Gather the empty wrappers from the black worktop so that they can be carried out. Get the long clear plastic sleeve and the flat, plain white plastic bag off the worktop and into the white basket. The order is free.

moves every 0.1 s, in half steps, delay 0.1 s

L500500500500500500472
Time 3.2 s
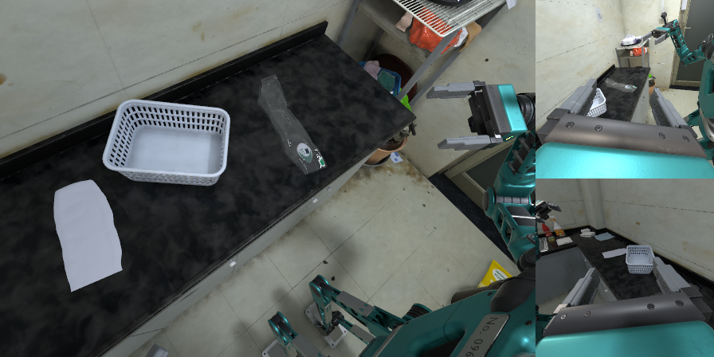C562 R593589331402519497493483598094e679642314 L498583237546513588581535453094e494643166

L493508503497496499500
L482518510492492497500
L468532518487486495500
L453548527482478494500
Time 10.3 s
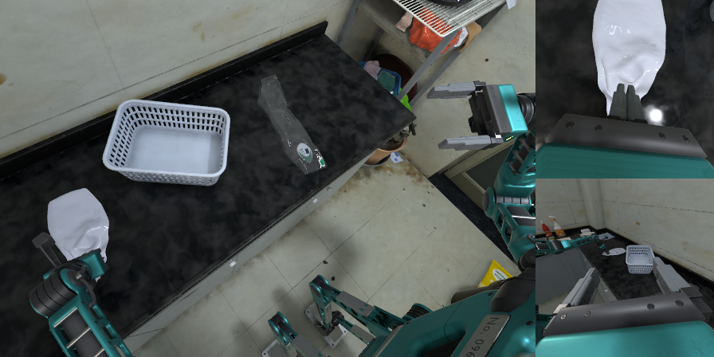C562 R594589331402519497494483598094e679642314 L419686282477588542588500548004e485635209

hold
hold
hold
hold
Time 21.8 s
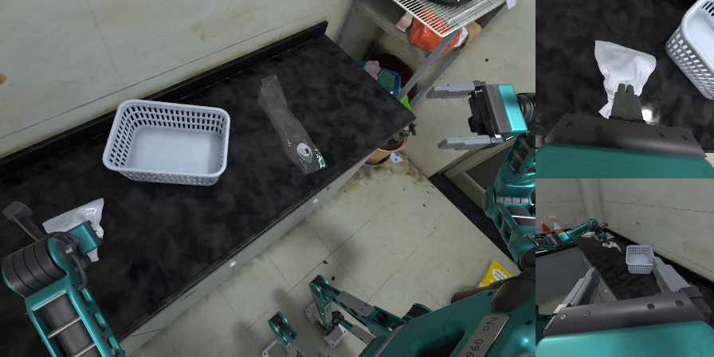C562 R593589331402519497494483598094e679642314 L426654288477589540582496558002e482627210

L521398519502490495500
L522400521500488496500
L525402524500488496500
L535408531502488495500
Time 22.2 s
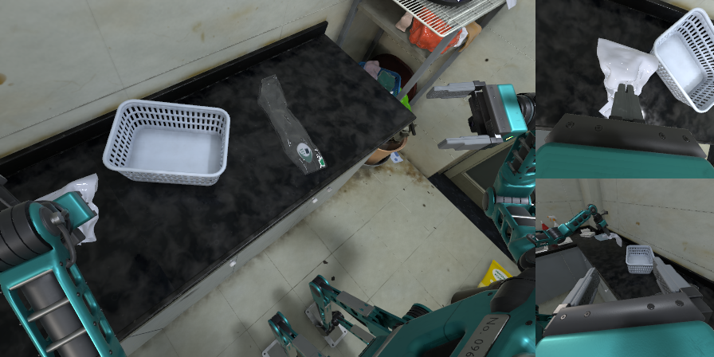C562 R593589331402519497494483598094e679642314 L431631293476589539576492564002e480617216

L544418542502486495500e516460554
L556434555502482495500e522464562
L568452563501482493500
L572472567501482493500
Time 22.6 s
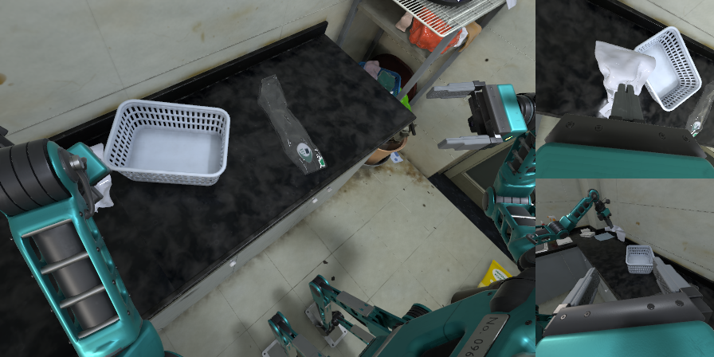C562 R593589331402519497494483598094e679642314 L444614305476590537566487574002e485605230

L575488570503480492500e528480547
L577498574503480492500e531480548
L576500572503482492500
L579500573501482493500
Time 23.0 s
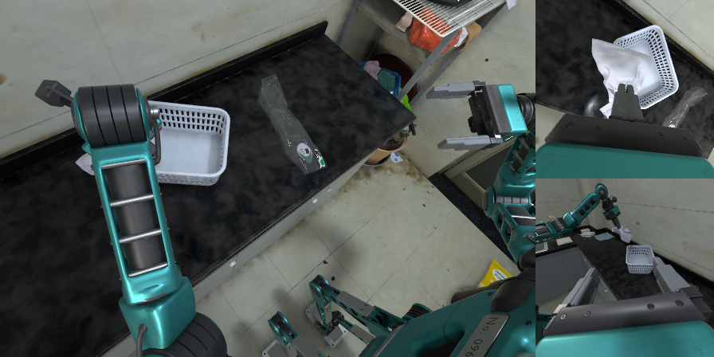C562 R593589331402519497494483598094e679642314 L461612321476591535553482583002e493601241

L576500572502482495500
L575500570504484494500
L571500565503484492500
L555500553502486495500
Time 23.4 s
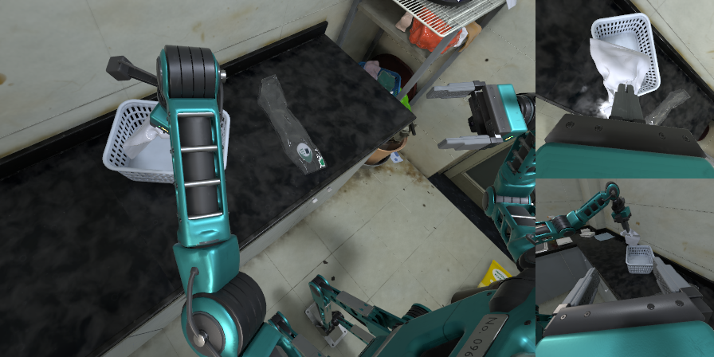C562 R593589331402519497494483598094e679642314 L475612334476591534543479588002e502597251

L539500536501490497500
L518500516
L504500505
hold
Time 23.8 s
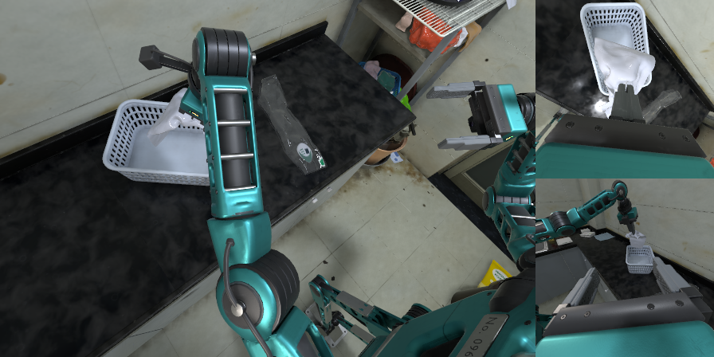C562 R593589331402519497494483598094e679642314 L482612341476591532537478590002e512591257

hold
L500500500
hold
hold
hold
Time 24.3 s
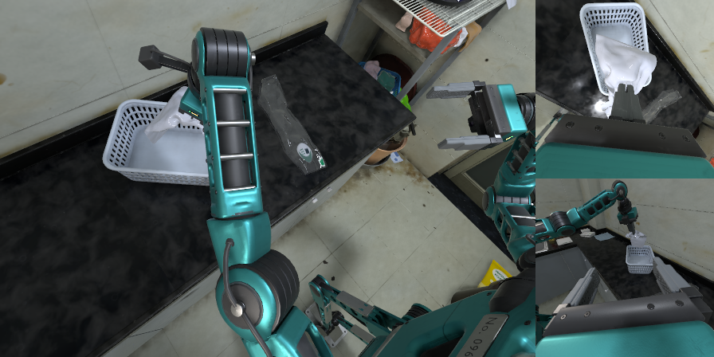C562 R593589331402519497494483598094e679642314 L482612341476591533537477590002e512591257

hold
hold
hold
hold
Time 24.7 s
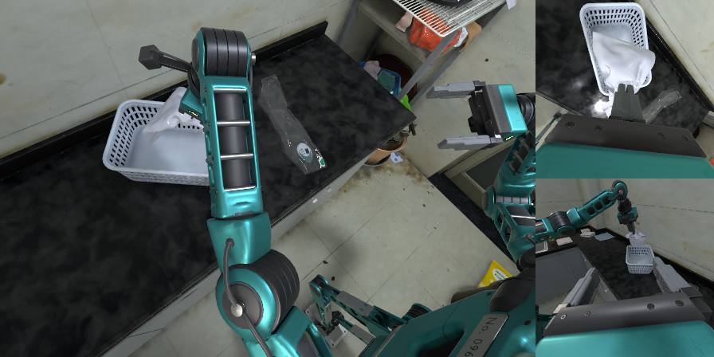C562 R593589331402519497493483598094e679642314 L482612341476591533537477590002e512591257

hold
hold
hold
hold
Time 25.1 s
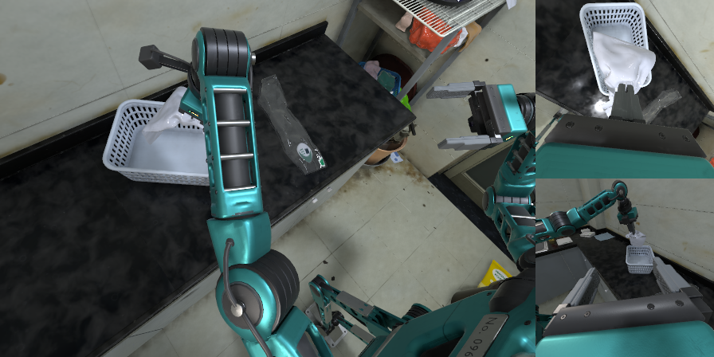C562 R593589331402519497494483598094e679642314 L482612341476591533537477590002e512591257

hold
hold
hold
hold
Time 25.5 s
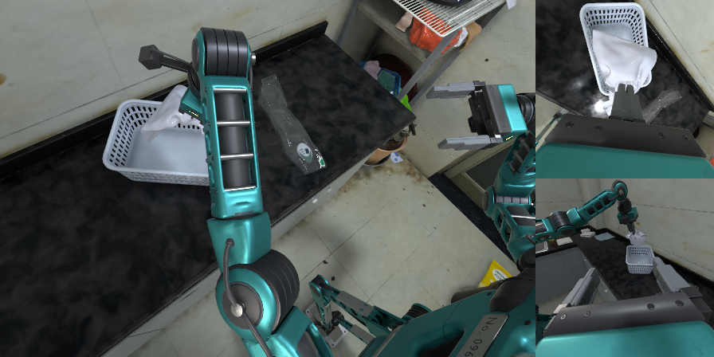C562 R593589331402519497494483598094e679642314 L482612341476591533537477590002e512591257

hold
hold
hold
hold
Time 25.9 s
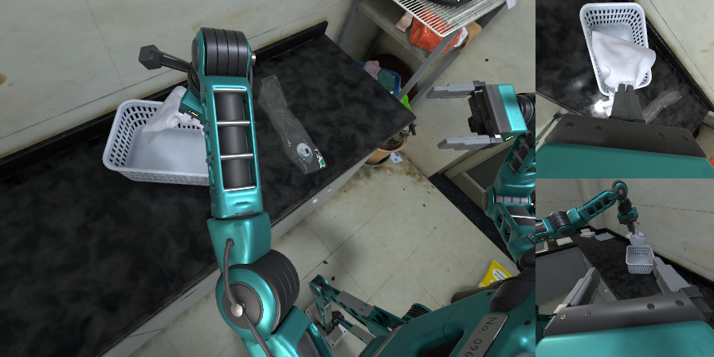C562 R593589331402519497494483598094e679642314 L482612341476591533537477590002e512591257

hold
hold
hold
hold
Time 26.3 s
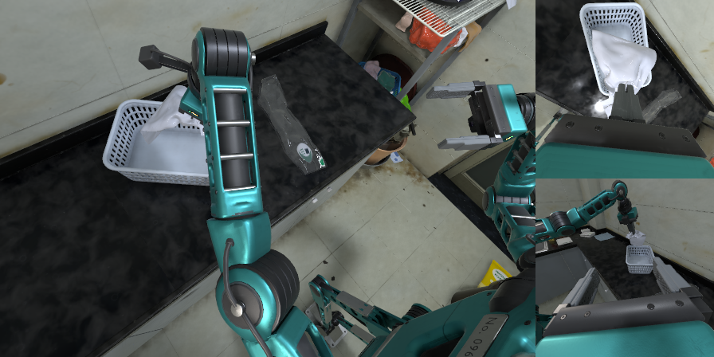C562 R593589331402519497494483598094e679642314 L482612341476591533537477590002e512591257

hold
hold
hold
hold
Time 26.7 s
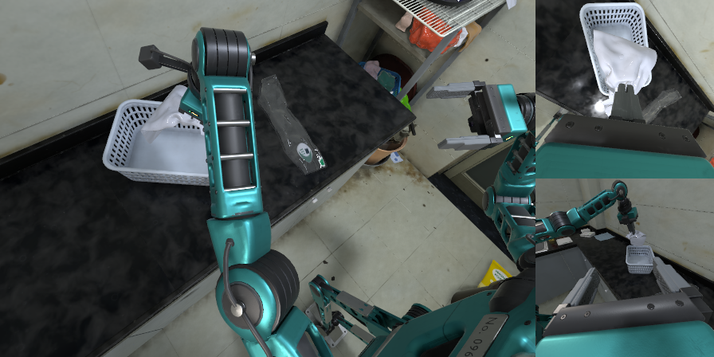C562 R593589331402519497494483598094e679642314 L482612341476591533537477590002e512591257

hold
hold
hold
hold
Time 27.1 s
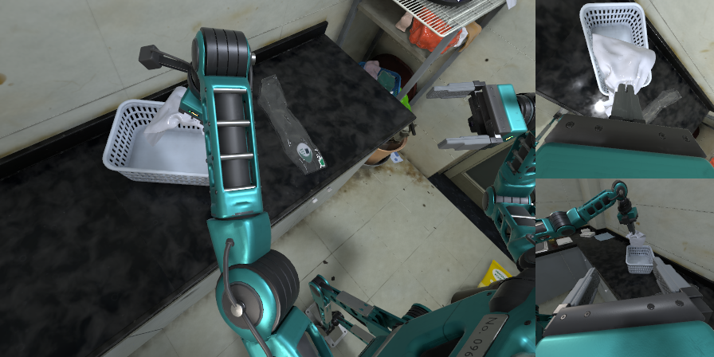C562 R593589331402519497494483598094e679642314 L482612341476591533537477590002e512591257

hold
hold
hold
hold
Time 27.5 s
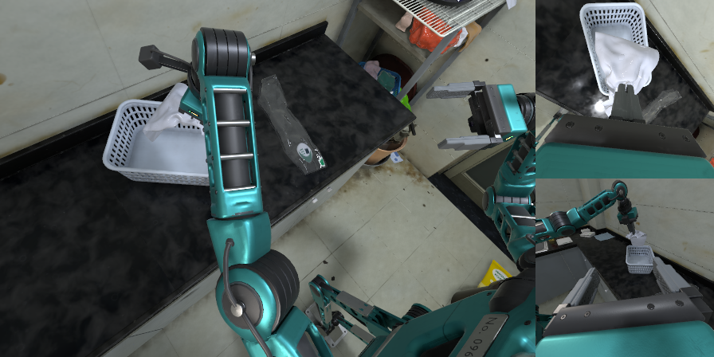C562 R593589331402519497494483598094e679642314 L482612341476591533537477590002e512591257

hold
hold
hold
hold
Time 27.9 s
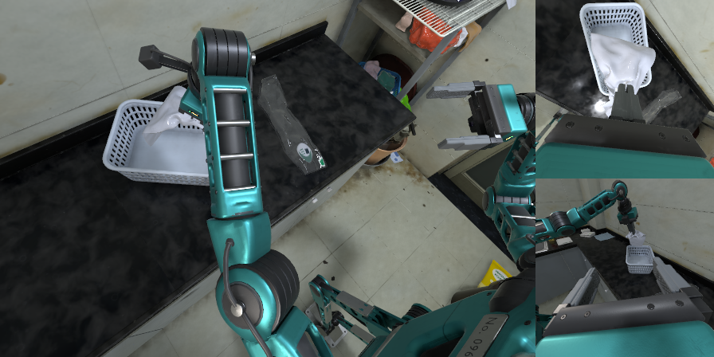C562 R593589331402519497494483598094e679642314 L482612341476591533537477590002e512591257

hold
hold
hold
hold
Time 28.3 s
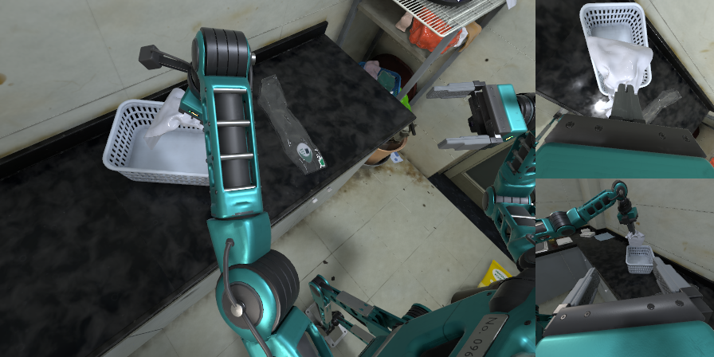C562 R593589331402519497494483598094e679642314 L482612341476591533537477590002e512591257

hold
hold
hold
hold
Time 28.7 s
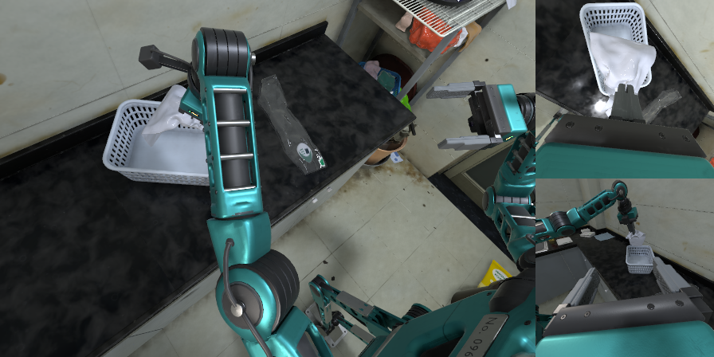C562 R593589331402519497494483598094e679642314 L482612341476591533537477590002e512591257

hold
hold
hold
hold
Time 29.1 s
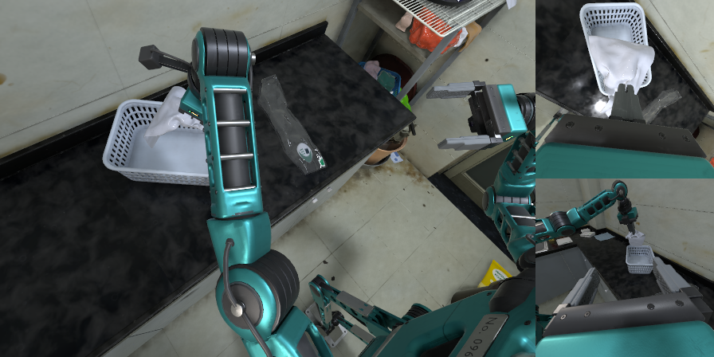C562 R593589331402519497494483598094e679642314 L482612341476591533537477590002e512591257

hold
hold
hold
hold
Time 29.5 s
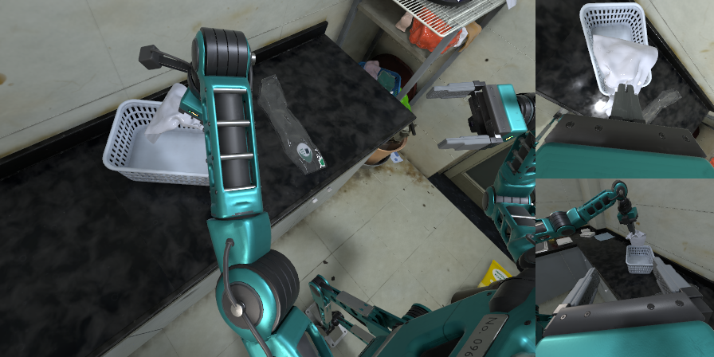C562 R593589331402519497493483598094e679642314 L482612341476591533537477590002e512591257

hold
hold
hold
hold
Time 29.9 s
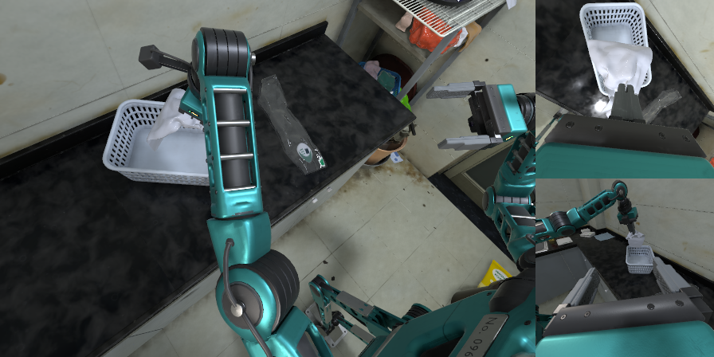C562 R593589331402519497494483598094e679642314 L482612341476591533537477590002e512591257

hold
hold
hold
hold
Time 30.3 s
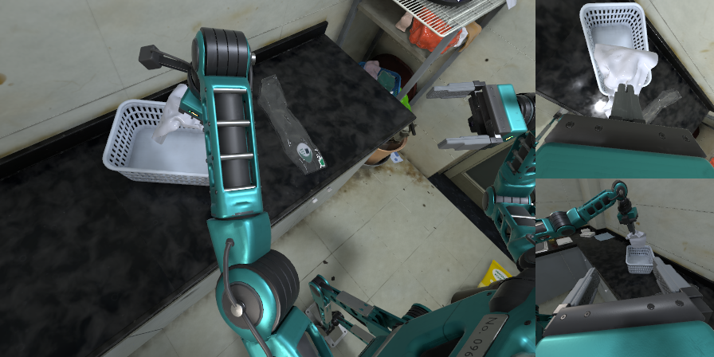C562 R593589331402519497494483598094e679642314 L482612341476591533537477590002e512591257

hold
hold
hold
hold
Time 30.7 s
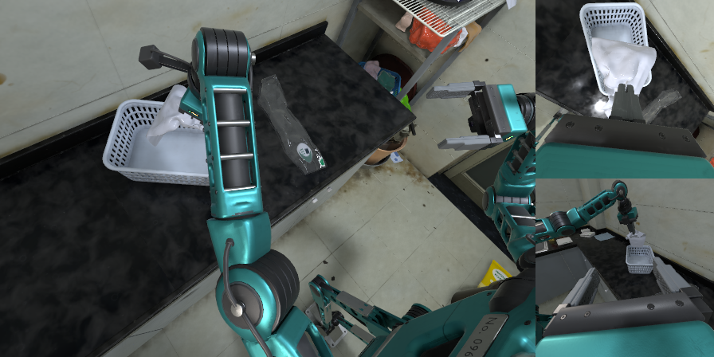C562 R593589331402519497494483598094e679642314 L482612341476591533537477590002e512591257

hold
hold
hold
hold
